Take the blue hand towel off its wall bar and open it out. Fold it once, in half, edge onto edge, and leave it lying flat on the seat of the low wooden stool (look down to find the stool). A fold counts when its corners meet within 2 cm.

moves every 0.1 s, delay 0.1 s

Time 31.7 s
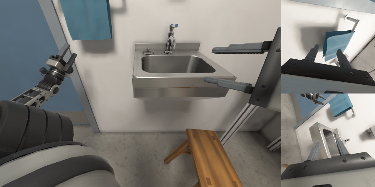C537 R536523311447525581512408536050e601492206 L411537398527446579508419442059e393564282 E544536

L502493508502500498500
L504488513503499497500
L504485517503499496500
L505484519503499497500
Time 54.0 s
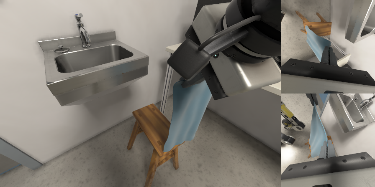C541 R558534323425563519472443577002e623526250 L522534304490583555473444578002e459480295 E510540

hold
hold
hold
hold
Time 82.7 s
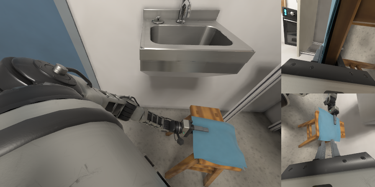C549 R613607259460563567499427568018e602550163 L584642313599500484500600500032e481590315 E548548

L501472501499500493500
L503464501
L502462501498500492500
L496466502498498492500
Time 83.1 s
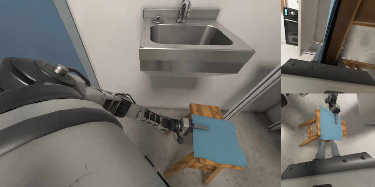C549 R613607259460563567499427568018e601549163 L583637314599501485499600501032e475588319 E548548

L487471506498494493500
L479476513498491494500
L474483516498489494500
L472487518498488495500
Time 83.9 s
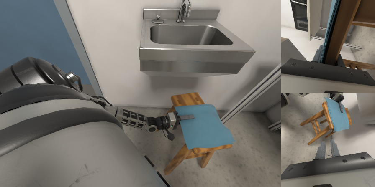C549 R613607259460563567499427568018e602549163 L563629326599496516504600501032e448591314 E548548

L458489519501483498500
L458489518501483498500
L458489516502484497500
L458489515502484496500
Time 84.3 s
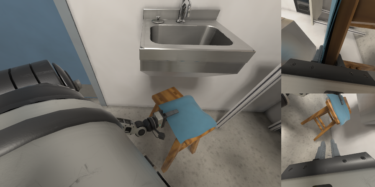C549 R613607259460563567499427568018e602550162 L544629335590498543502600501032e434592303 E548548

L458489515503483496500
L458489515504483497500e481494485
L458488514505484496500
L458487514505484496500
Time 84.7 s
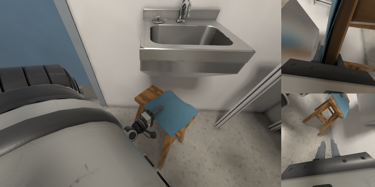C549 R613607259460563567499427568018e602550162 L525630341575500566501600500032e424591293 E548548

L457486514506483495500
L457486514506482495500
L456487514507482496500
L456487513507483497500
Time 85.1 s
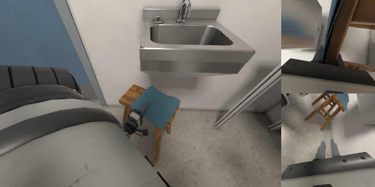C549 R613607259460563567499427568018e602549162 L505629346555500583500600499032e418588284 E548548

L455488513506483497500
L454488512506482497500
L453489510507482498500
L453489509507483499500e496496491
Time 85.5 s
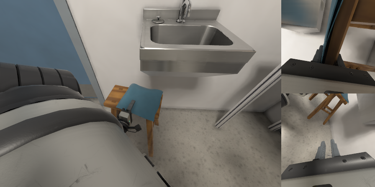C549 R613607259460563567499427568018e602549162 L485629351530500595501600500032e415586276 E548548

L454489508506484500500e495495493
L455490506506484500500e496496492
L457490505506485500500
L458489504507486500500
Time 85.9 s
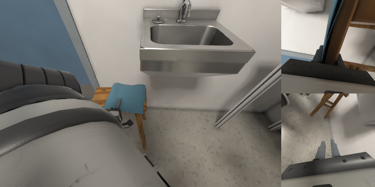C549 R613607259460563567499427568018e602550162 L465629354505500600500600500032e413584271 E548548

L459489503507487500500
L459490502506487501500
L461491501506487502500
L462491499506488502500
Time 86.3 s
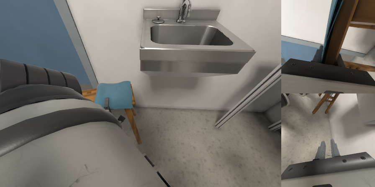C549 R613607259460563567499427568018e602550162 L448629355484499599501600501032e412583267 E548548

L467491499506490502500
L472491499506491502500
L475492499506492502500
L475492498505493503500e499499501
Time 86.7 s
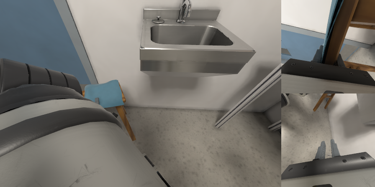C549 R613607259460563567499427568018e602550162 L433629355468499595500600501032e412582264 E548548

L476492497505493503500e498499501
L476492497505493503500
L480492498506494503500
L485492498506495503500
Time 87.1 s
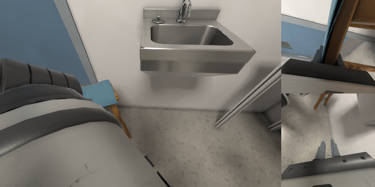C549 R613607259460563567499427568018e602549162 L423630354458500591500600500032e411581263 E548548

L492491499
hold
hold
L499490500505500504500
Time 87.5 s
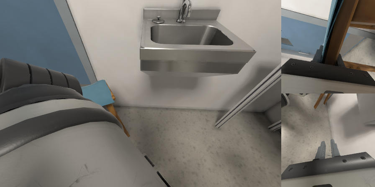C549 R613606259460563567499427568018e602549162 L419630353454499589500600501032e412581262 E548548

hold
hold
hold
hold
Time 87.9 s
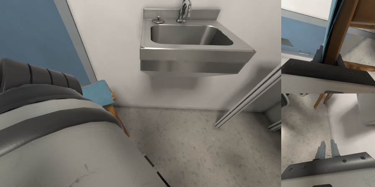C549 R613606259460563567499427568018e602549162 L419630353454499589500600501032e411581262 E548548

hold
hold
hold
hold
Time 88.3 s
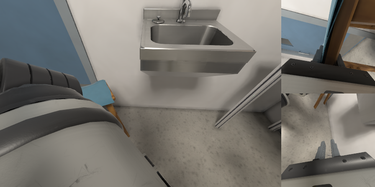C549 R613606259460563567499427568018e602549162 L419630353454499589500600501032e411581262 E548548

hold
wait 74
L500493501
L501496501506500503500
L502500501506500502500
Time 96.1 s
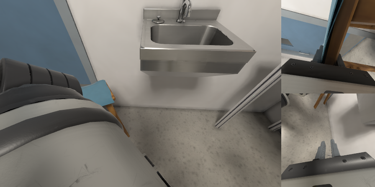C549 R613606259460563567499427568018e602549162 L419630353454499589500600501032e412582262 E548548

L502502501506500502500
L502503501506499502500
L501503501506499502500
L500502500
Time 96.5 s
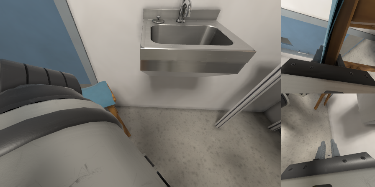C549 R613606259460563567499427568018e602549162 L420635353454497589501600504032e415585264 E548548

L500501500
L500499500
L500497500
L499497500
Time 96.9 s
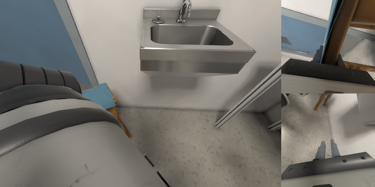C549 R613606259460563567499427568018e602549162 L420640353454498589502600504032e417587265 E548548

L498499499504500503500
L497501497502500503500
L496503495501500503500
L495504494499500502500
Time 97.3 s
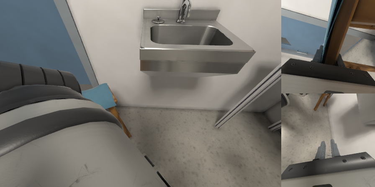C549 R613607259460563567499427568018e602550163 L420640355454499589502600503032e418588266 E548548

L495506492498499502500
L496506491498499503500
hold
hold
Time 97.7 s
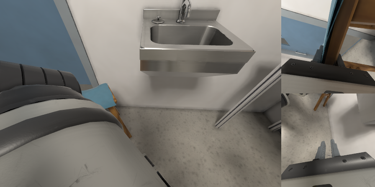C548 R613607259460563567499427568018e602550163 L419641356455500589503600502032e417587266 E548548

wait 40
L499506491499499502500
L501505491500499502500
L503505491501499502500
L502505491502499501500
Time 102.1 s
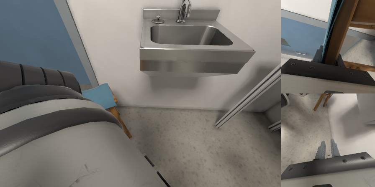C549 R613607259460563567499427568018e602550163 L420641356455500589502600502032e417587266 E548548

L500504492
L498504492
hold
hold
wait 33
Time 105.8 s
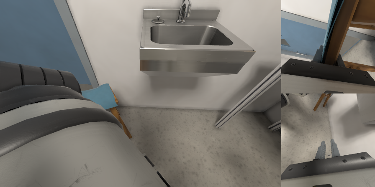C549 R613607259460563567499427568018e602549163 L421641355456499590502600502032e418588266 E548548

L498504492502499500540
L498504492502499500540
L498505492501499500538
hold
Le499500505
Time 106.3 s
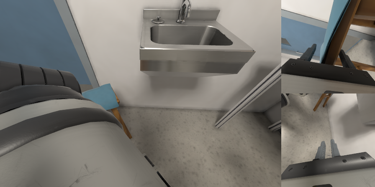C548 R613607259460563567499427568018e602550163 L421641354455498589502600503075e418588266 E548548

Le495497510
Le493496513
L501501497e495497511
L505501490501499501500e499500502
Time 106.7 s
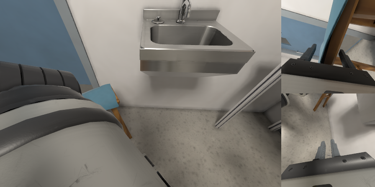C548 R613607259460563567499427568018e602550163 L421642354455498589502600503075e416587269 E548548

L509500483502500501500
L514500475502501500500
L517499470500502499500
L518500468495504496500
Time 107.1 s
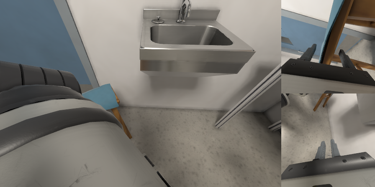C548 R613607260460563567499427568018e602549163 L425642347455496589501600506075e417587267 E548548

L518500470491504493500
L518497477490501490500e490486484
L518493485490496488500e494490487
L518490492491492487500
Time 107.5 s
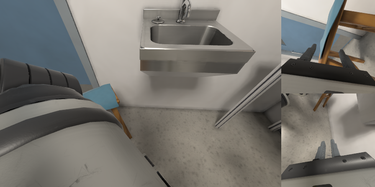C548 R613607259460563567499427568018e602550163 L433641334459510591511599494075e414583259 E548548

L518488498493490487500
L520486502493489488500
L525484506492488490500
L532482510491489494500
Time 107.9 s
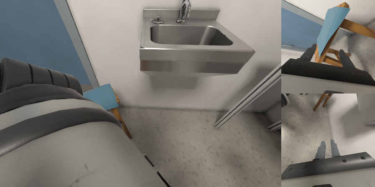C548 R613607259460563567499427568018e602550163 L441636332450530582532594485075e416583254 E548548

L537480514489491498500e534527513
L540479517488495504500e539529523
L539480517488498508500e544527524
L533482514489499509500e542521518
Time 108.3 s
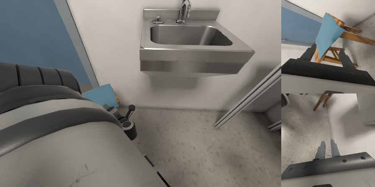C548 R613607259460563567499427568018e602550163 L457628338442543569537589475075e431594259 E548548

L523486510492500507500
L511493505496500504500
hold
hold
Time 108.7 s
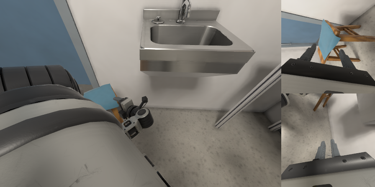C548 R613607259460563567499427568018e602550163 L467622342436545562529589464075e444600265 E548548

hold
hold
hold
hold
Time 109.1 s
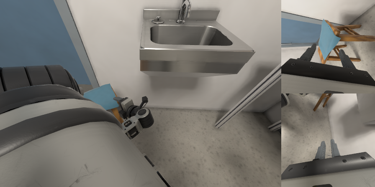C548 R613607259460563567499427568018e602550163 L467622342436545563529589465075e444600265 E548548

hold
hold
hold
hold
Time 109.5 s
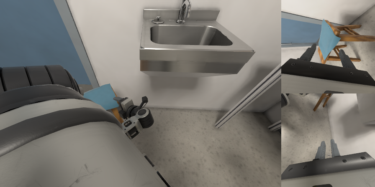C548 R613607259460563567499427568018e602550163 L467622342436545563529589465075e444600265 E548548

done
